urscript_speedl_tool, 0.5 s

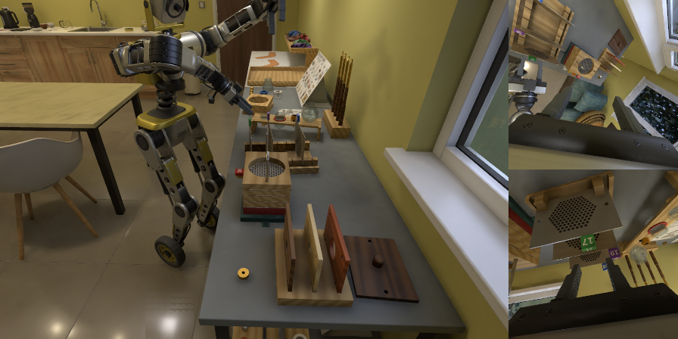R -20 422 1092, 71 71 4, -6 0 100, 46. L 74 106 1042, 3 82 -58, 31 -56 -77, 75. Base. Camera 653, 0 55 84, 100 0 0

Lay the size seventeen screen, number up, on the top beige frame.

speedl(in_tool([0.058, -0.002, 0.049, 0.00, -0.02, 0.00]), a=5) # right
rq_move(149) # right
speedl(in_tool([0.000, 0.000, 0.000, 0.00, 0.00, 0.00]), a=5) # left
rq_move(81) # left
set_base([0.000, 0.000, 0.000])
